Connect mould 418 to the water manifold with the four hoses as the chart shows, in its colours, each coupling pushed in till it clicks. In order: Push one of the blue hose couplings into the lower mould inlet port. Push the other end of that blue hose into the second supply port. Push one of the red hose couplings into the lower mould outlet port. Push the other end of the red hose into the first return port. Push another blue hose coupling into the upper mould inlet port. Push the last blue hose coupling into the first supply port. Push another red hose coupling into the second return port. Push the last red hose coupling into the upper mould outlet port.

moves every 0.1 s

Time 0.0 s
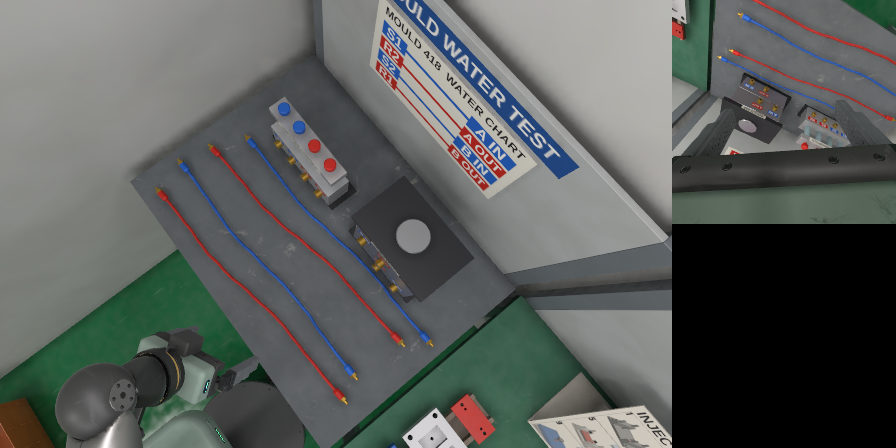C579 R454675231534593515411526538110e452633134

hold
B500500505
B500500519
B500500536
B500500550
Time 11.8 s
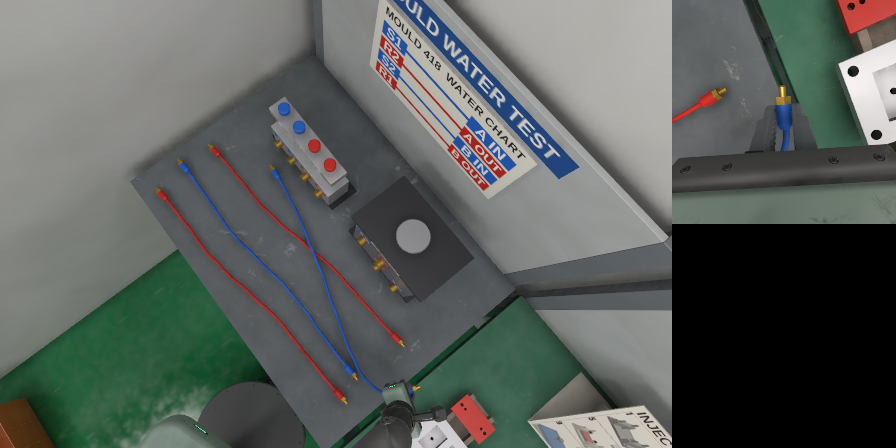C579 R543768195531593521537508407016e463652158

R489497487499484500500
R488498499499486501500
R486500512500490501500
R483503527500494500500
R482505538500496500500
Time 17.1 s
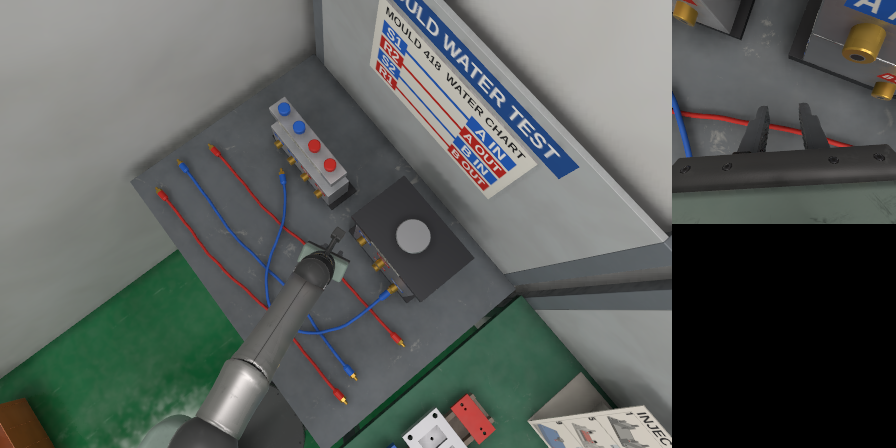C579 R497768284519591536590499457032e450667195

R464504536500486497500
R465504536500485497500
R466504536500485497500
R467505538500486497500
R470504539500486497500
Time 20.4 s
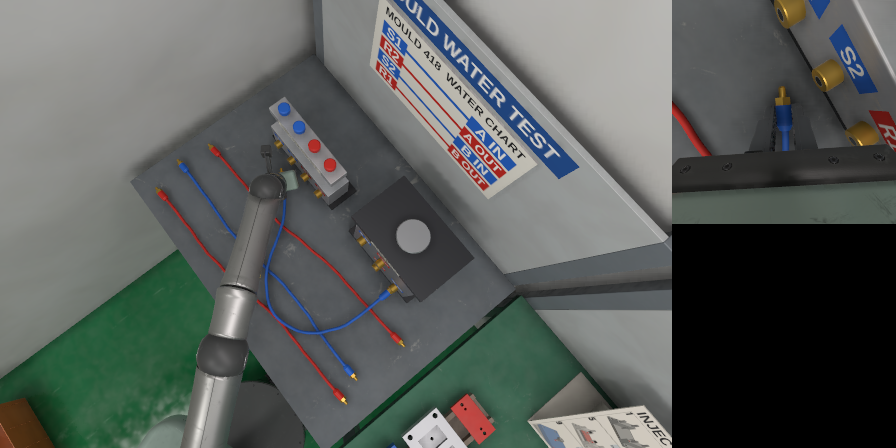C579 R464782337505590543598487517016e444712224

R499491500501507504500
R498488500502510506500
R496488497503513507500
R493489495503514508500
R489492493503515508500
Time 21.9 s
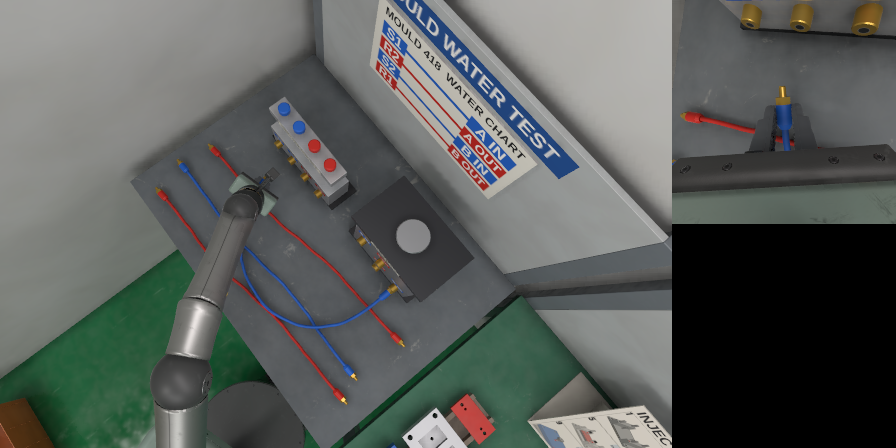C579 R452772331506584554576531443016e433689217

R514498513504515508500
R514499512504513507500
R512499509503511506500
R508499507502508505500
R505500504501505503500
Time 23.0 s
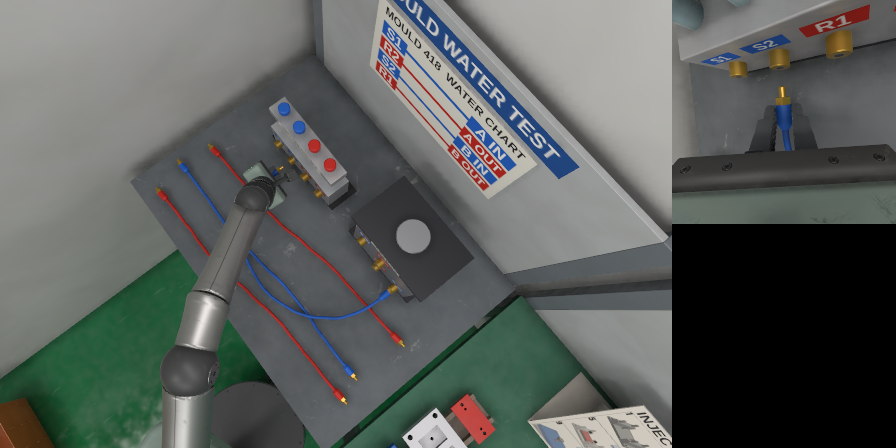C579 R459772337509582557555544429016e434695220

R505499504
R510499508500499501500
R512500508
R510499508
R509500508
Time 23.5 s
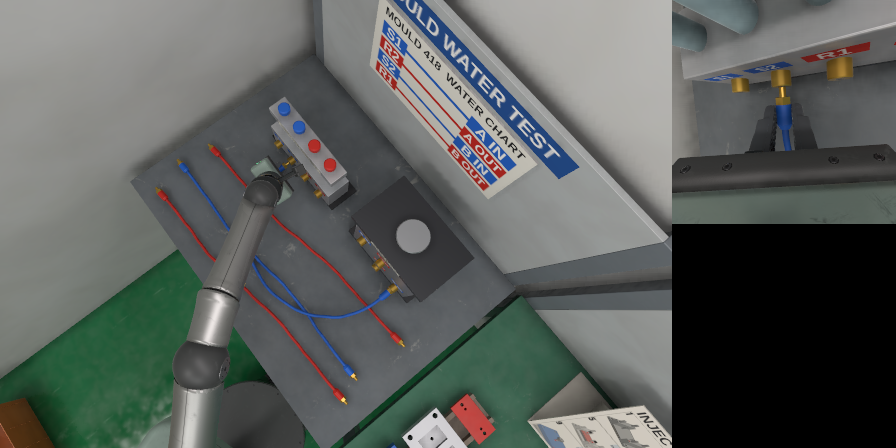C579 R464771340508582557555544429016e438701222

R510500508
R511500509
R513500511
hold
R511499509
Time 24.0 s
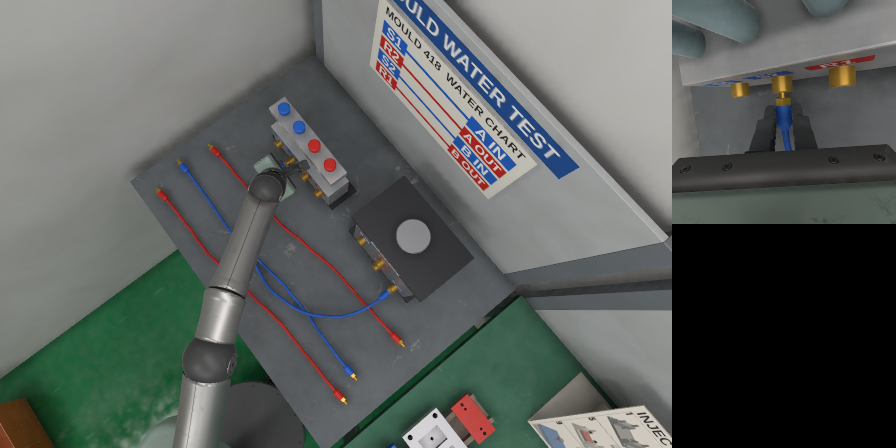C579 R465772341505584554554543428016e440706223

R508499506
R505499504
R505499503
hold
hold
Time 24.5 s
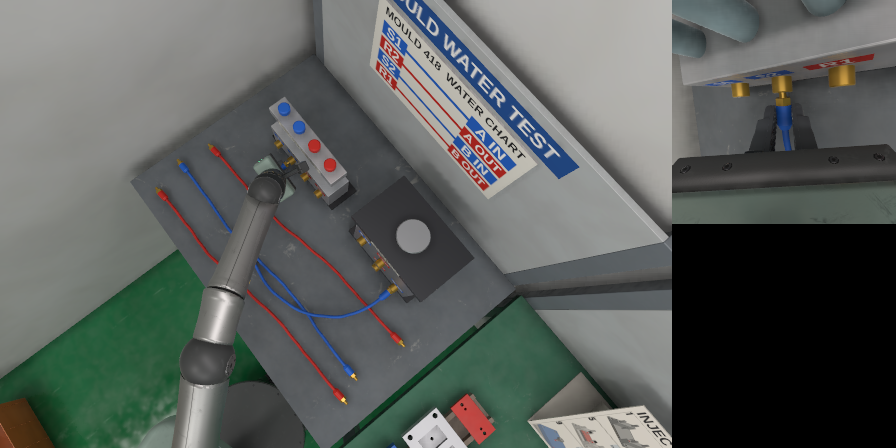C579 R465772341506583556555544429016e440704223

R504499502
R502499500
R498499498
R494499494
R490499491
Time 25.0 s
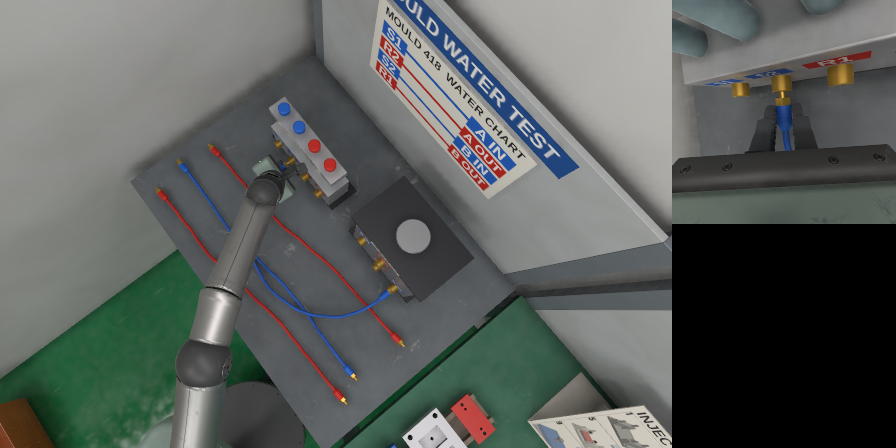C579 R464772341508581558555545429016e438700222

R489500490
R493500494
R496500496
hold
R499500500
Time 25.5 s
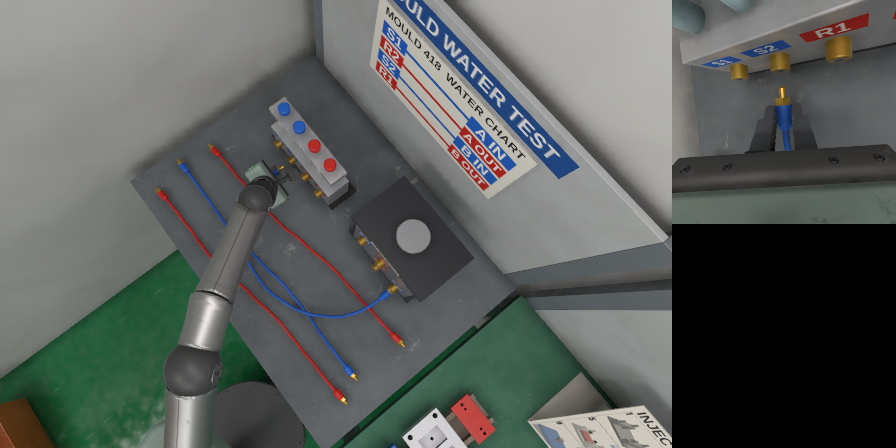C579 R460771337508582557555544429016e435695220

hold
hold
R505500504499500500500
R509500507499500501500
R510501508
R510500507
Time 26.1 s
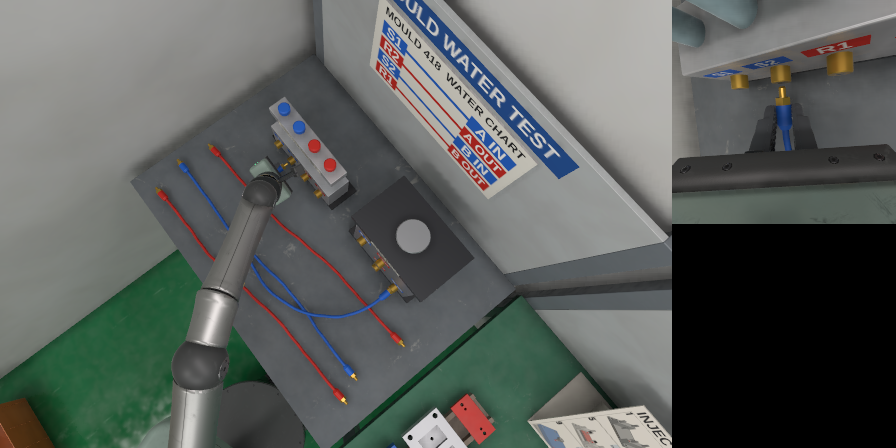C579 R463772340507582556554544429016e438700222

R509500508
R510500508
R511500509
R513500511
hold
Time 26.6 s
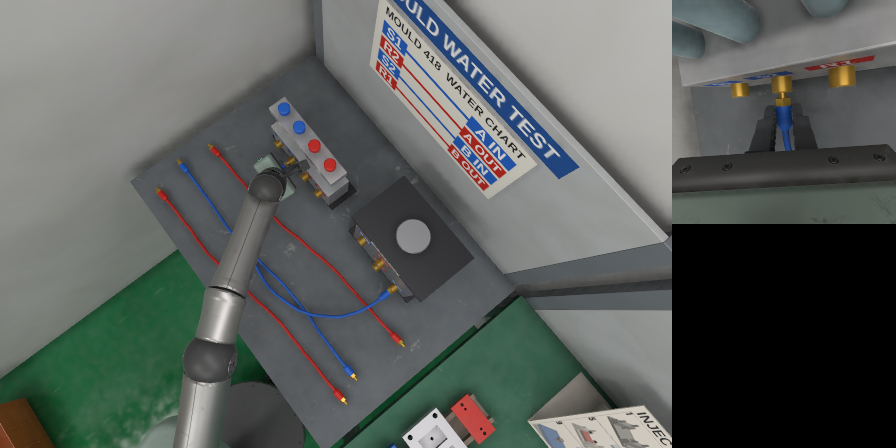C579 R465772341505584554554543428016e440707224

R511499509
R508499506
R505499504
R505499503
hold
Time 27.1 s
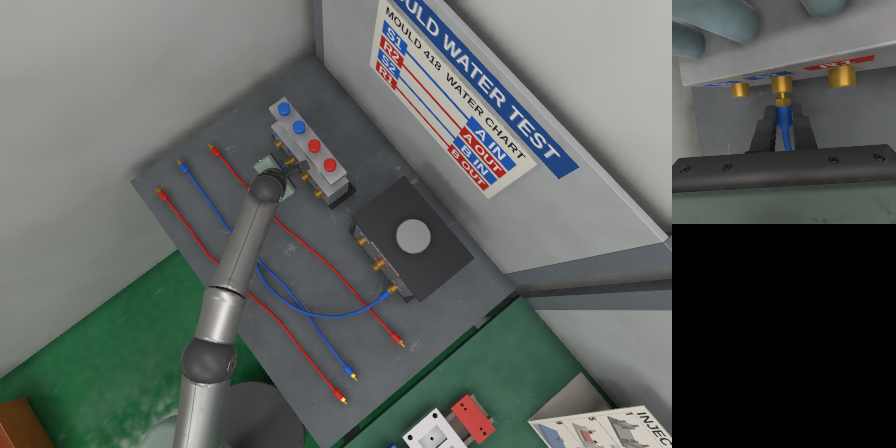C579 R465772341505583555554544428016e440705223

hold
R503499501
R500499499502500499500
R497499496503499504500
R494499493503497509500
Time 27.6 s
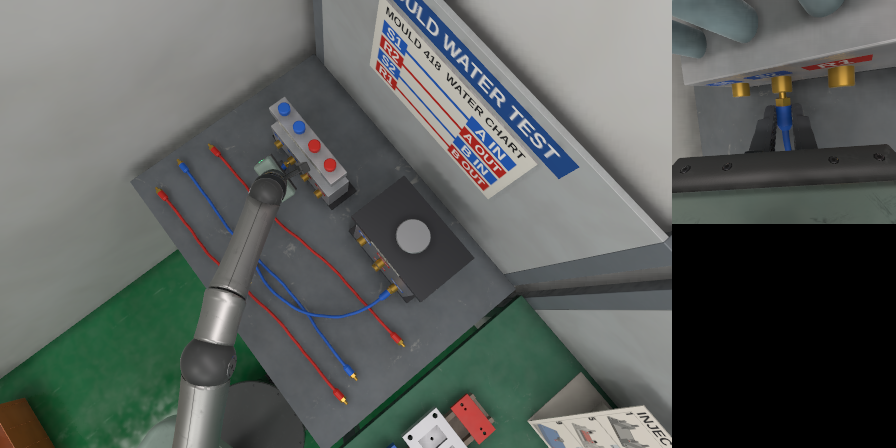C579 R465772341503581558554547430016e441702222

R493499492502497510500
R495499494502498509500
hold
R499499499501499502500
hold
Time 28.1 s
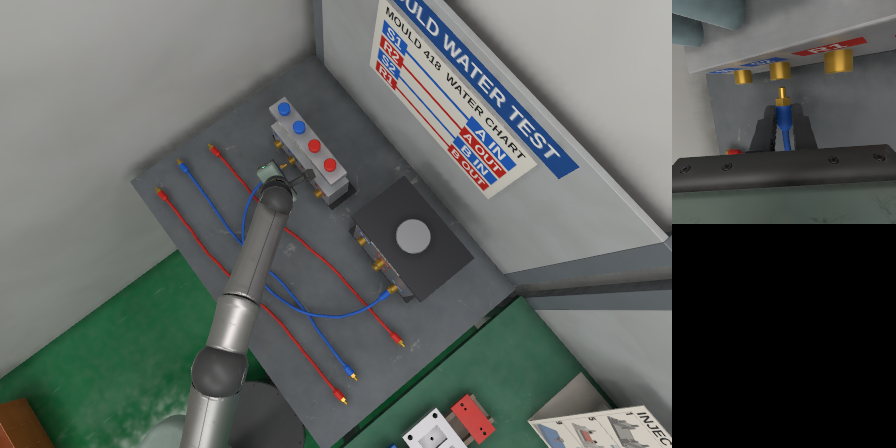C579 R462771339491579561550556434016e447698219

hold
hold
R501500501499499501500
R502500502499498503500
R504501503500498504500
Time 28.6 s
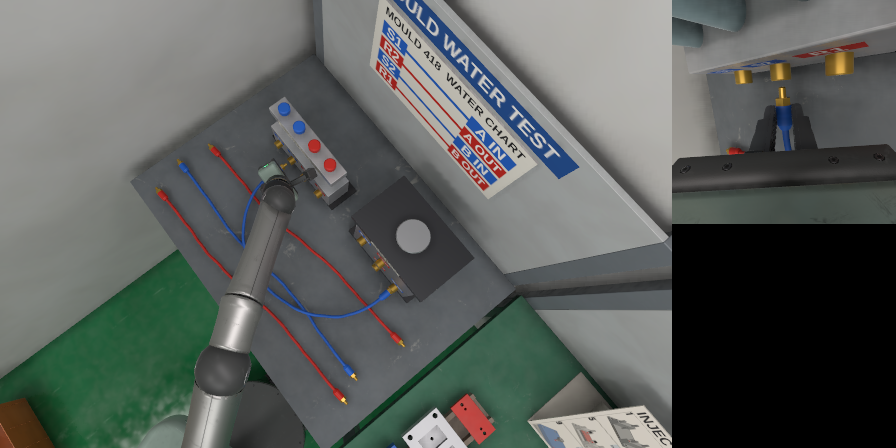C579 R462771339488579560550557435016e448700219

R506499505500498503500
R508499506
R509500507
R510501509
R510501509
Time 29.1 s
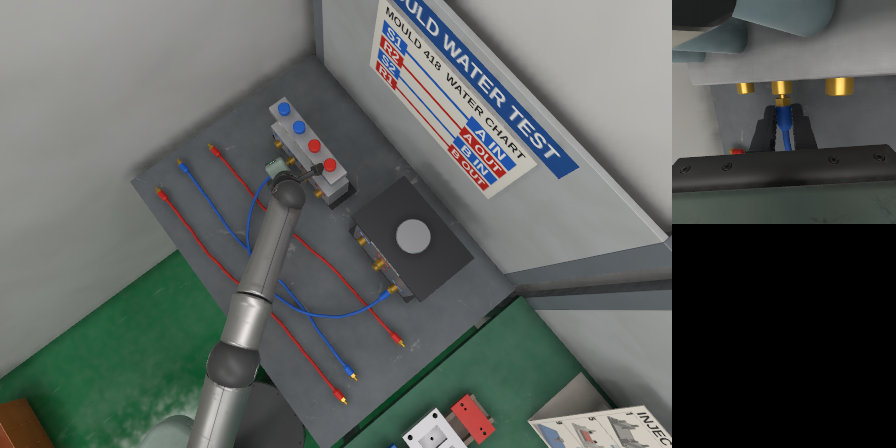C579 R465771341484580558550558435016e451708221

hold
R505501505
R502500502
R499500499
R498500499
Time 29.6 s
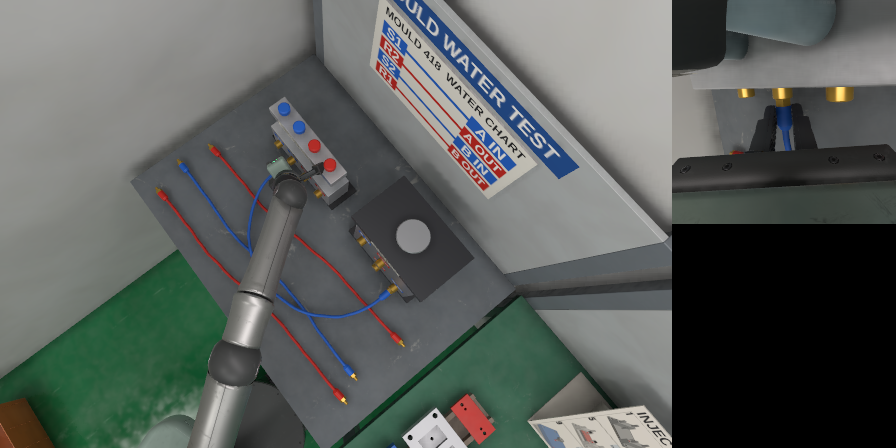C579 R466771342485579559550558435016e451708221

hold
hold
R499500499500500500516
hold
hold
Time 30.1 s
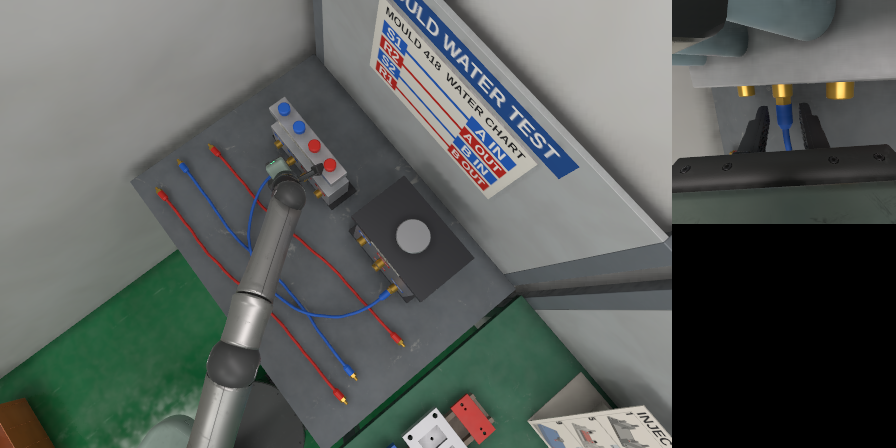C579 R466771342485579560550558436032e451707221

hold
hold
hold
R500494495
R502488488500501500500
R507483478499504499500
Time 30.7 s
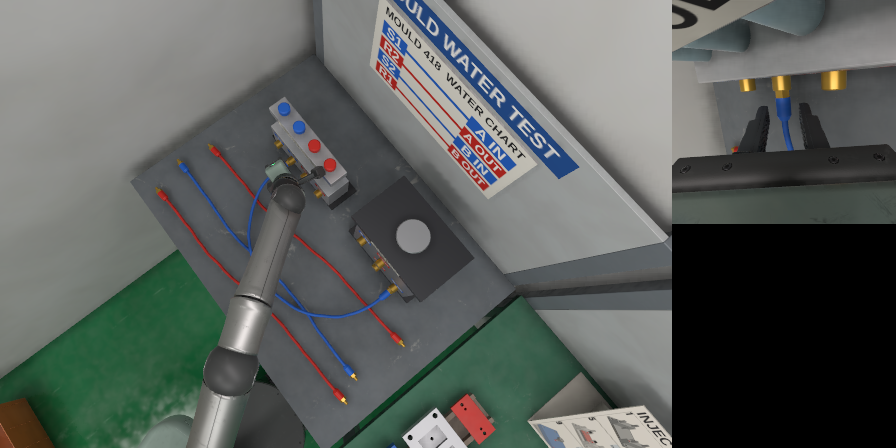C579 R466768339486579560549558435032e451701219

R512484470497506499500
R519488464495510499500
R527494461494514499500
R529497460493516499500
R530498459492516499500e485476487
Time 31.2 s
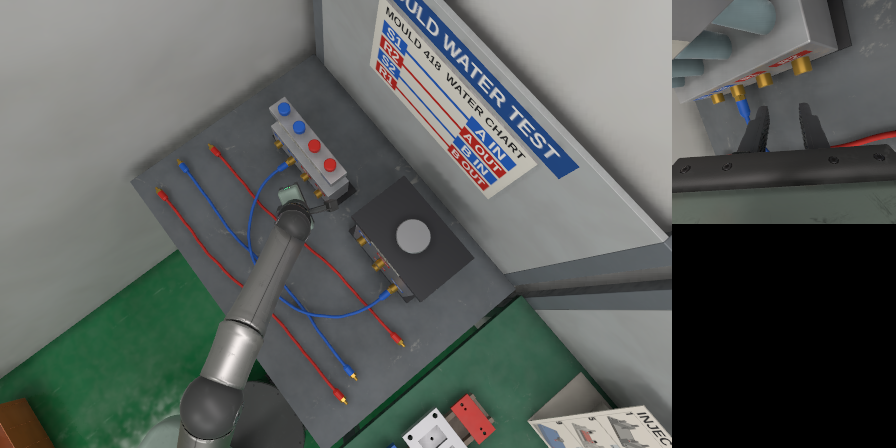C579 R479763317501585553532550420032e449680208

R530499460492516498500e485480489
R531499460493517498500e487483489
R531499459493517498500
R530499459492516498500
R530499459492516498500
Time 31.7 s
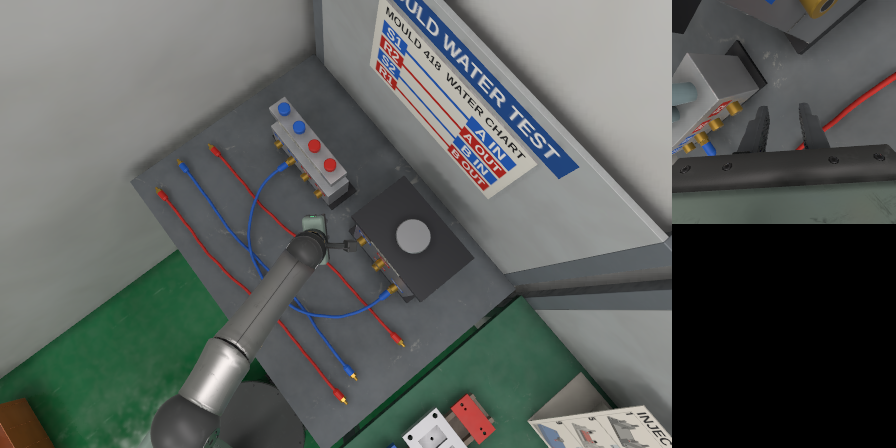C579 R495762293518591538506538408032e442671202

R530499458493516498500
R529499459493516498500
R530499459493517498500
R530500458492517499500
R529499458492516499500
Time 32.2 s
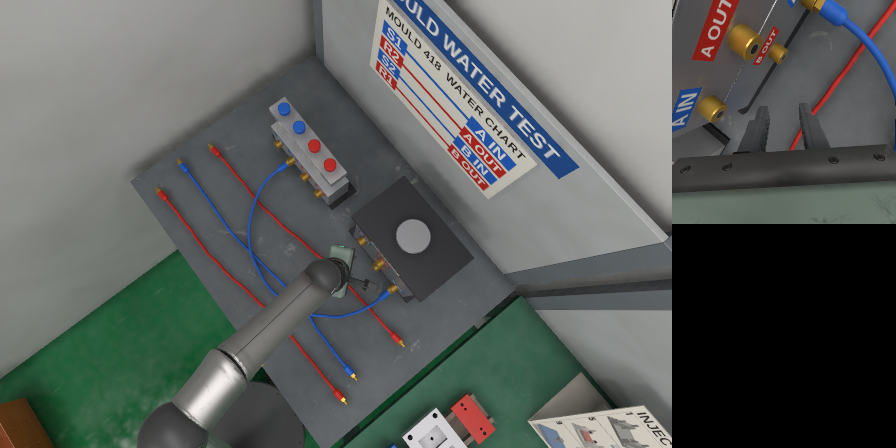C579 R511762270529594518477525406032e439667200

R529500458493516498500
R528501459493517498500
R528506459493517498500
R527511460493516498500
R527514460492516498500
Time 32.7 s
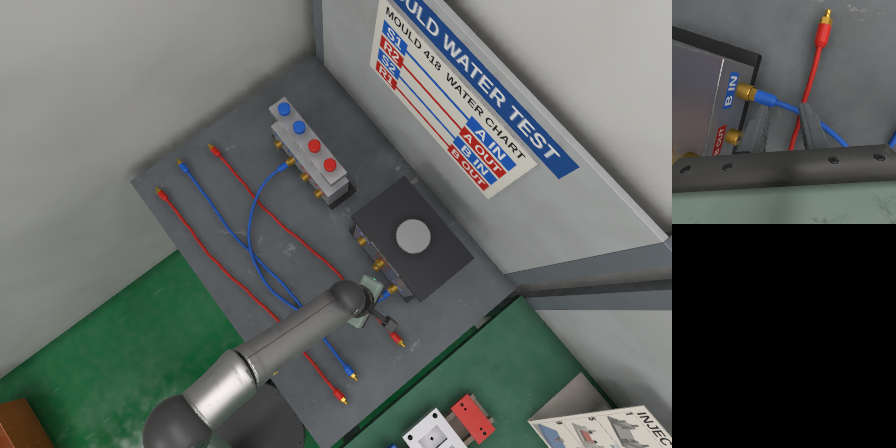C579 R526765246535594495449515415032e440669201

R526516461493516498500
R525517462493516499500
R523515465494514499500
R517512474495510499500
R511507483497507499500
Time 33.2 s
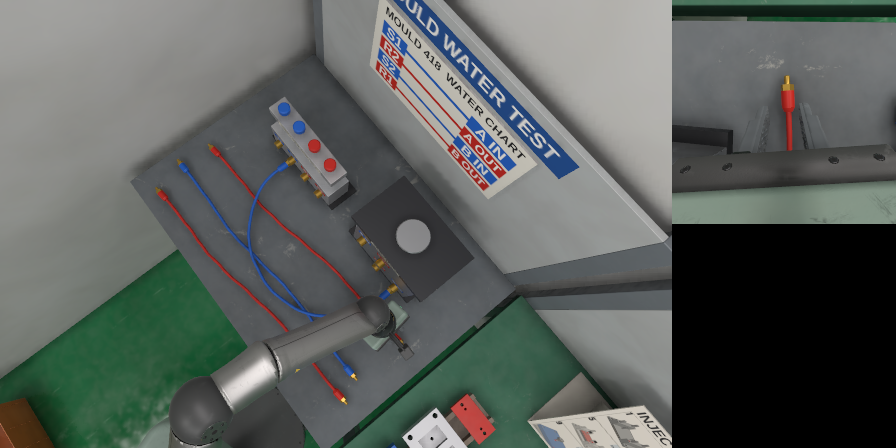C579 R538773228533592476429507430032e446677207

R505503493
R501501498499501500500
hold
hold
R501505499
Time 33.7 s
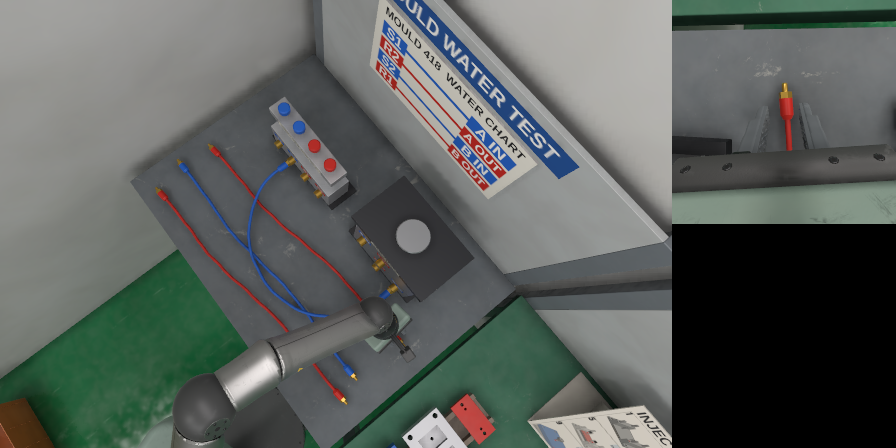C579 R538773227532591475428506431032e446679208

R502511498500500499497
R503516497
R503517497501501500500
R502515498
R500510500500500500500
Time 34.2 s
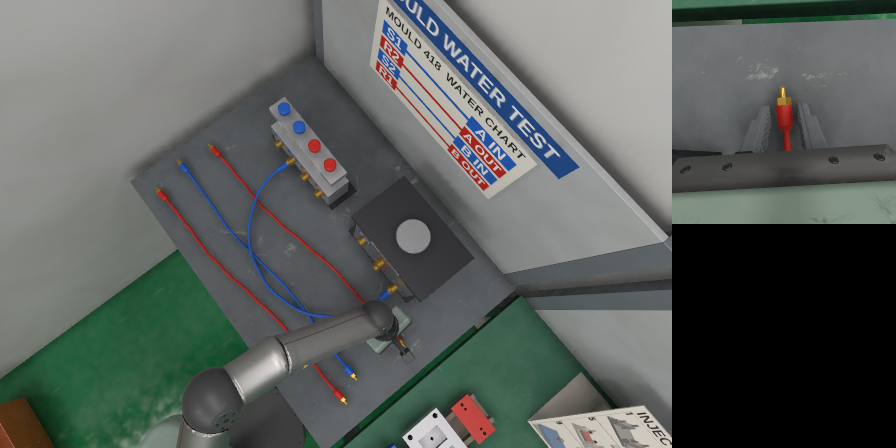C579 R540781226532591475427507432029e449682209

hold
R500501500
R500500500500500500471
R500500500
hold
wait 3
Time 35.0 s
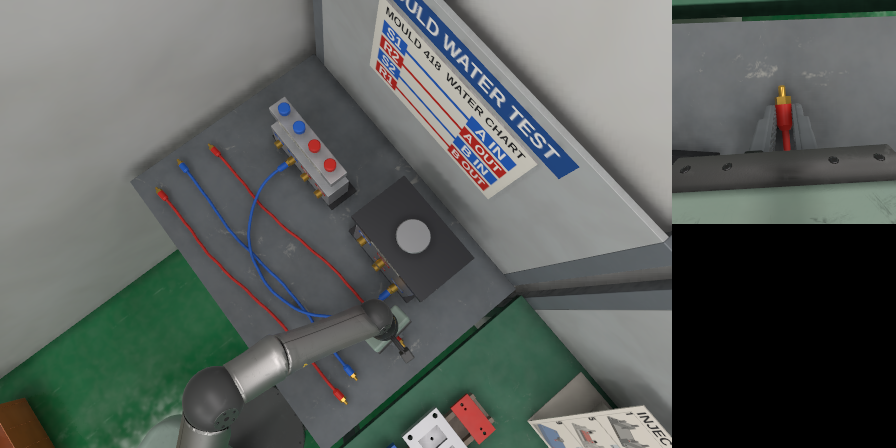C579 R540782226533591475427507432016e449683210

R500498500500498500500
R500495500500495500500
R500491500500491500500
R501488500501488500500
R500487497501485500500
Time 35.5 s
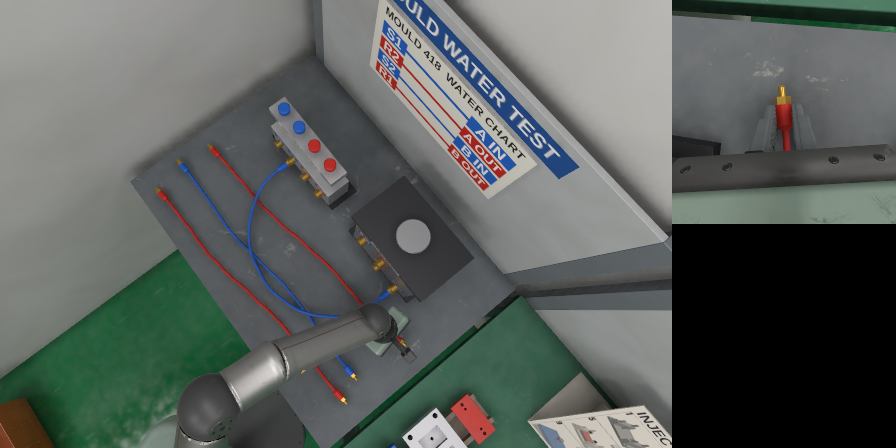C579 R540779226536591480437507423016e448678207

R499488494500482500500
R498490490500481500500
R498493487501481500500
R498494485501482500500
R497495485500482500500
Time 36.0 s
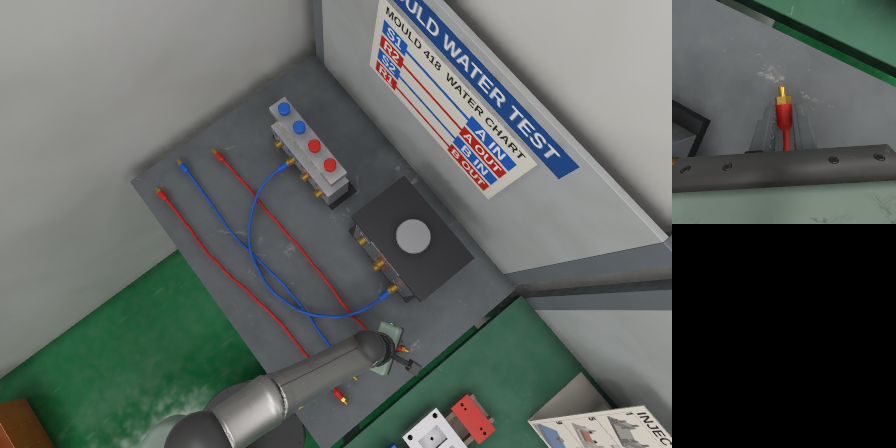C579 R539774221540591493465508407016e449666194

R496495484500481500500
R496495484501481500500
R497494484501481500500
R497495485500482500500
R496495484500482500500
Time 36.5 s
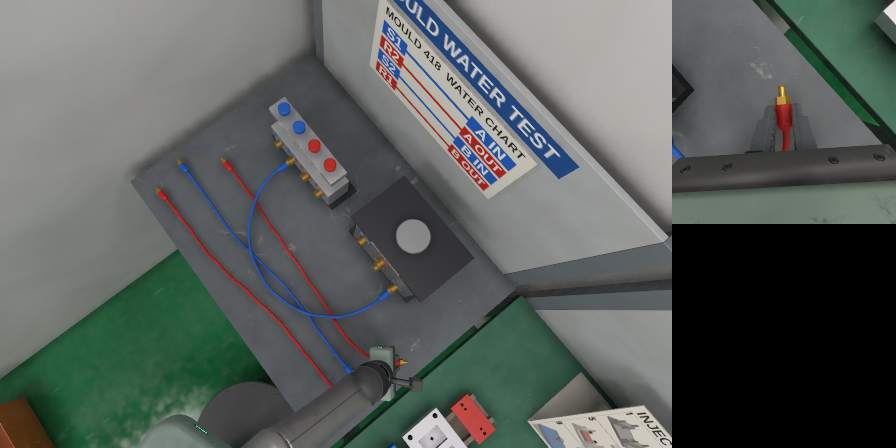C579 R537771212541591508500509400016e454655177

R495495484501481500500
R496495484501481500500
R496495484501481500500
R495495485501482501500
R495494487500482500500
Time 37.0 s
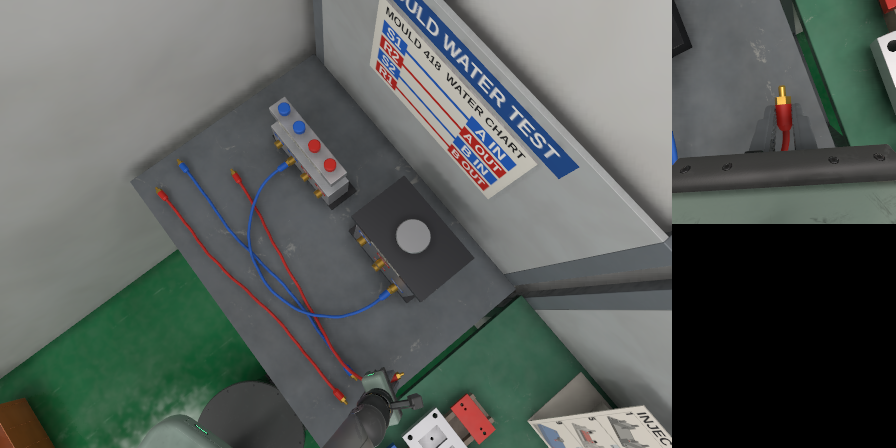C579 R534768204536590524535510407016e460650155

R493492495500484500500
R490489505501487500500
R486487519500492500500
R483486532500495500500
R482489542500497500500
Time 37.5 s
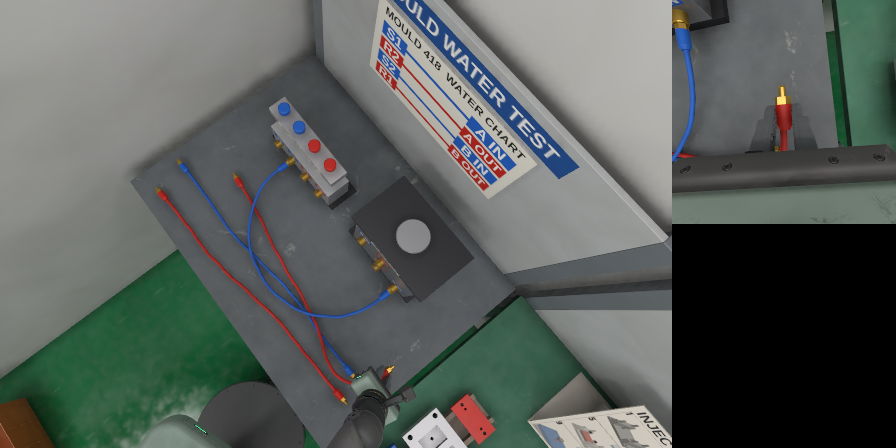C579 R527762209529590532557510419016e458647150

R482493546
R481499549500499500500
R481504550
R482507550
R482509550500499500500
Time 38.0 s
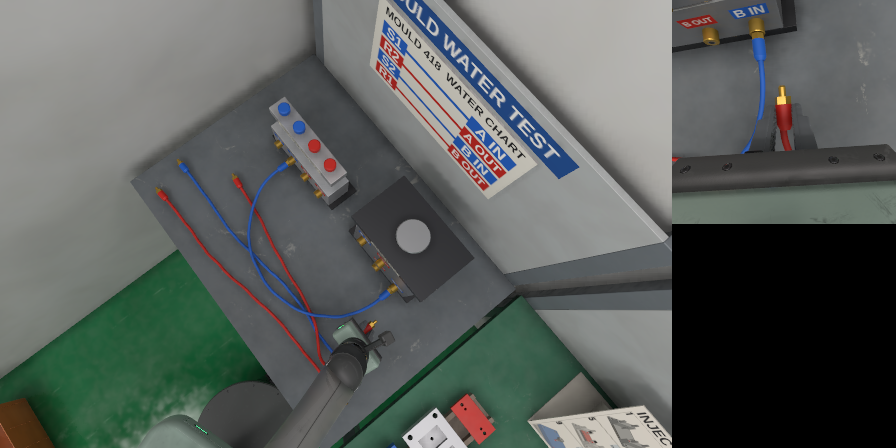C579 R518762237528590532559510420016e455651166

R486512549
R490515546501499500500
R496518539
R501518531
R503515522500499500500
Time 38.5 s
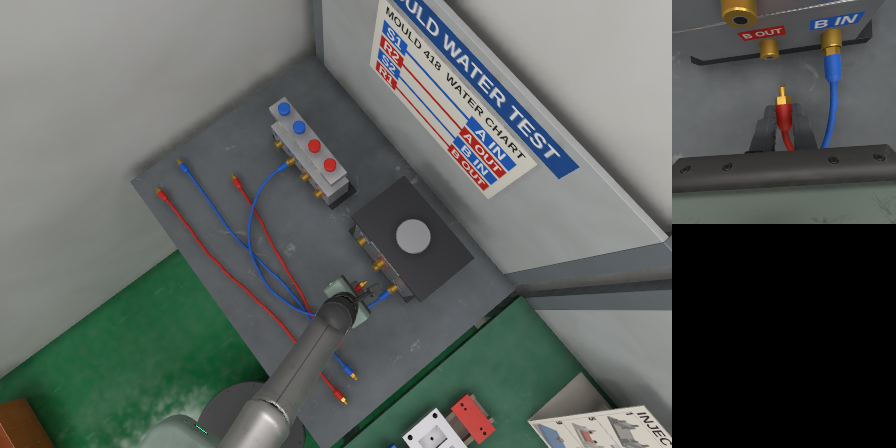C579 R514769258528590533560511420016e457661183

R504510513
R503505506
hold
hold
hold
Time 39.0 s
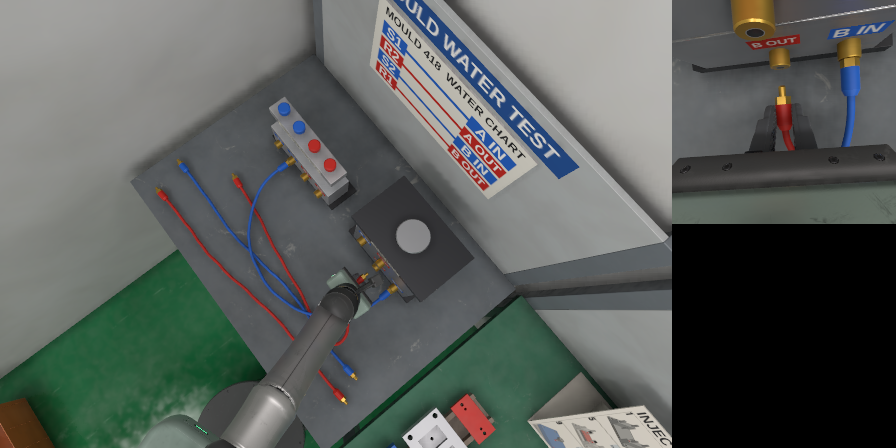C579 R515773263527590533560511421016e458664187

R505500504501500499500
R510500508501500498500
R511500508
R509500507
R509499507501501500500
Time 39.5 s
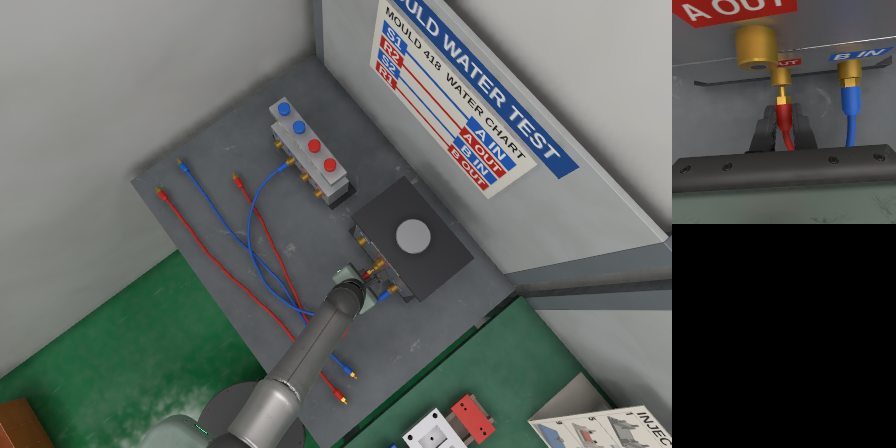C579 R520773267529590534561510421016e460666189

R509500507
R510500508
R511500509
hold
R506501505
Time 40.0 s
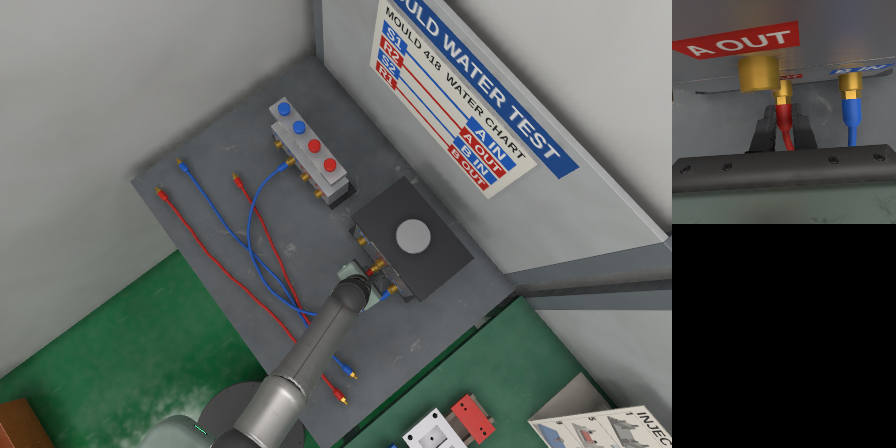C579 R522773268528590533560510421016e462668190

R503501502502500498500
R500501500
R499501499
hold
hold
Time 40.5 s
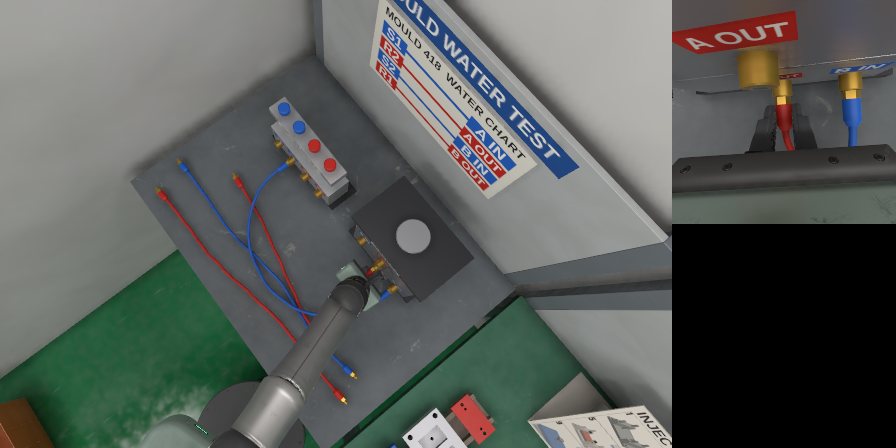C579 R522773268529589534560511421016e461667189

R499500499500500500516
hold
R500500500
hold
hold
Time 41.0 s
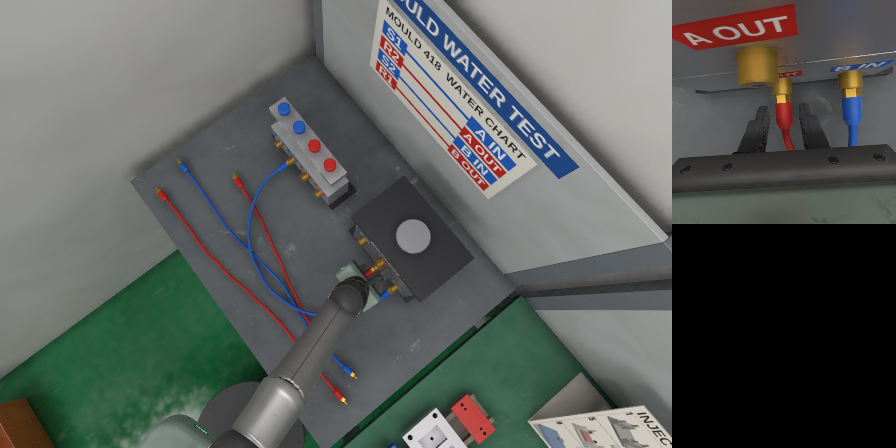C579 R521773268529589534560511421032e461667189

hold
R497493497
R493486495500499500500
R486478495499497500500
R480474500499494499500
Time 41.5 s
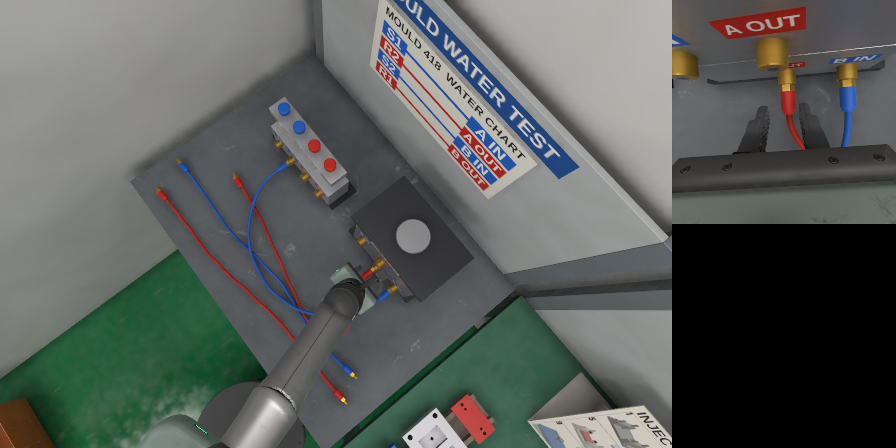C579 R517766266528589535563510423032e459663186

R473478510499489498500
R468487520499485498500
R465496527499483499500
R464500529499482498500
R463504530498482498500
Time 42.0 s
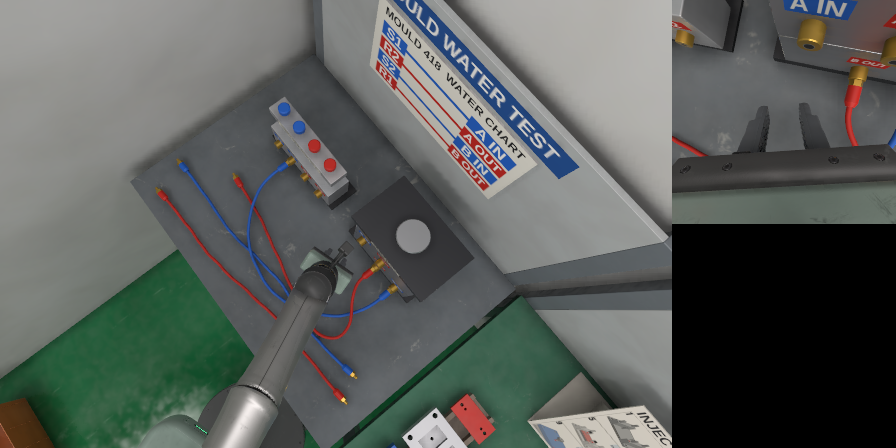C579 R501761278521589540582506442032e455661185

R462504531498482498500
R462504530499482498500
R462504529499482498500
R463503530499483498500
R463504530499483498500
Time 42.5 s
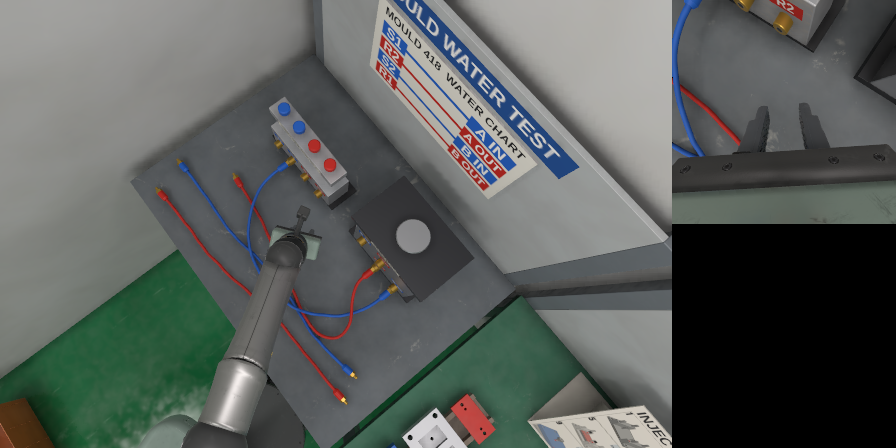C579 R478764297510590542597501476032e453667194

R463504529499482498500
R462503529499482498500
R463503529499482498500
R462504529499482498500
R463504528499483498500
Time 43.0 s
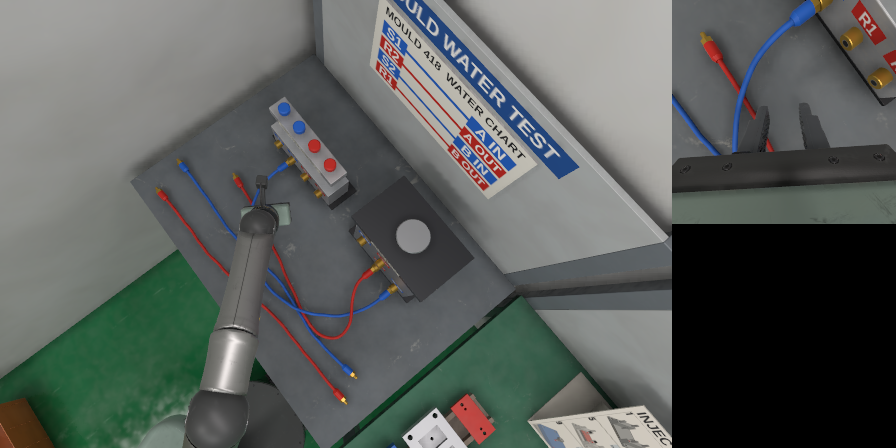C579 R459766312500591542600497508032e452677204

R462504529499483498500
R463504529499482498500
R464506528499482498500
R466509525500483498500
R470513522500485499500
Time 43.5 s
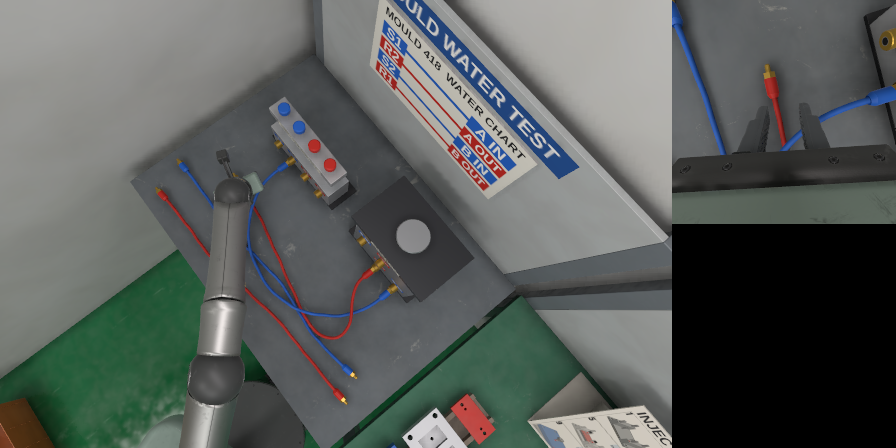C579 R438769329489592537590493544032e446694217

R479513516499489499500
R488511510500493499500
R494506504500496500500
R499502501500499500500
hold
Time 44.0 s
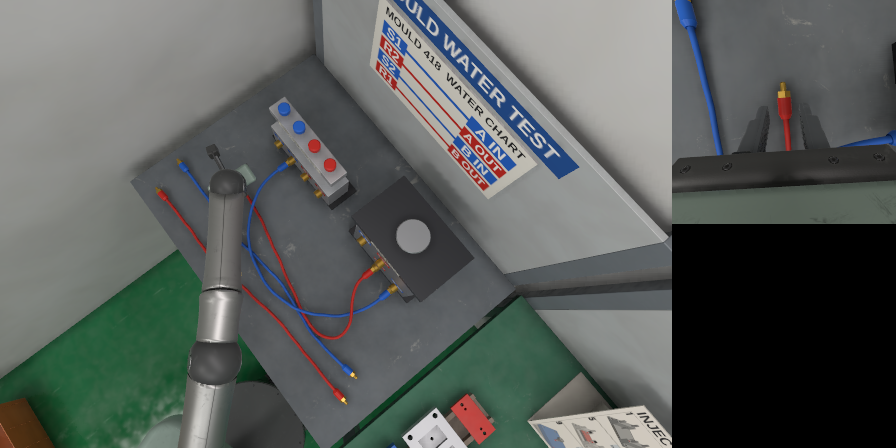C579 R433773332486593535585493552032e442705222

hold
hold
hold
R500505502
R499511504500499500497
R498516505
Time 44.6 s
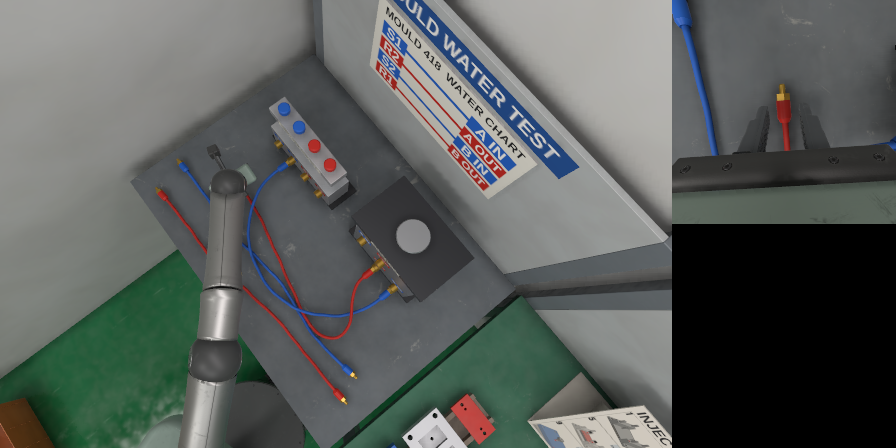C579 R433777334486593535585493553029e442707223

R498518504500499500500
R499515502
R500510501
hold
hold
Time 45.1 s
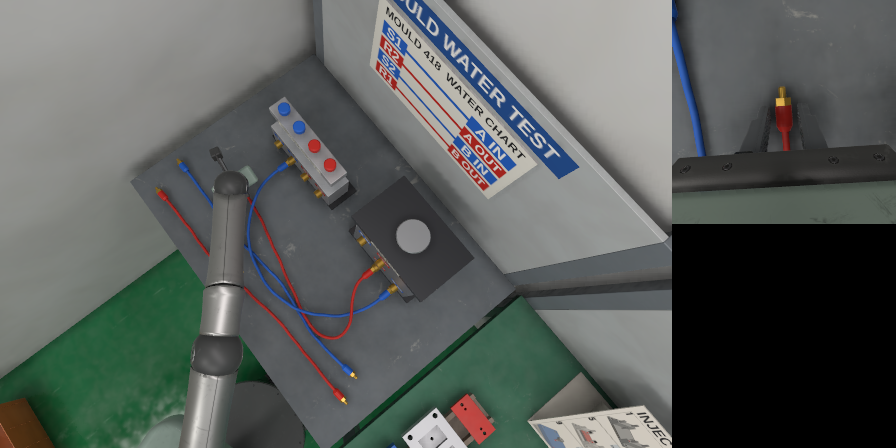C579 R432782334485593535584493553029e441712225

R500500500500500500471
hold
hold
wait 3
R500500500500502501500
R500498500500505501500
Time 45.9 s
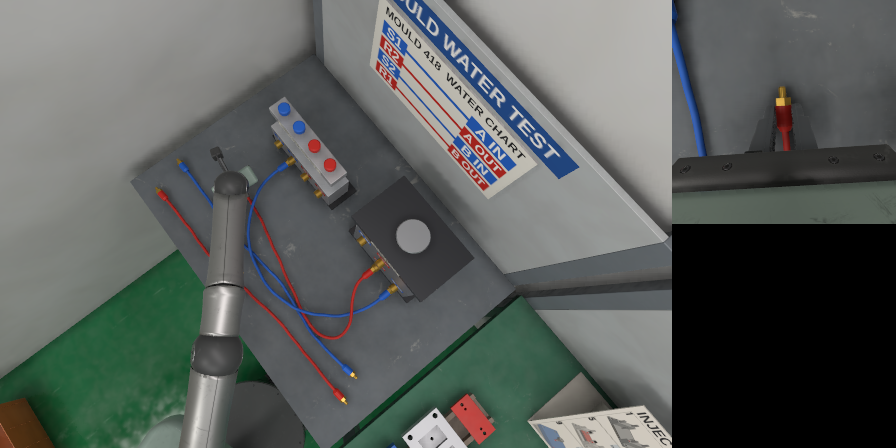C579 R432782334485592535585494552016e441712225

R500496500501508502500
R500494501501511503500
R501493501501515504500
R500493501501517504500
R501491501501517504500
